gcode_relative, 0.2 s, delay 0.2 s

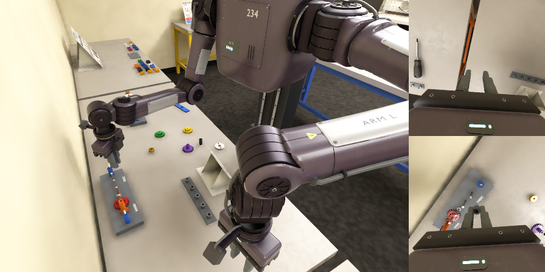R 516 -205 119, -1 -1 -100, -80 -61 1, 15. L 430 344 211, 0 0 -100, 0 -100 0, 28. Base. Camera 630 475 699, -49 -63 -60, -79 61 0

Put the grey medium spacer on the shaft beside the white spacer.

T1 G91 G1 X9.3 Y9.4 Z-1.7 A0.0 B-0.2 C0.0 S0.2
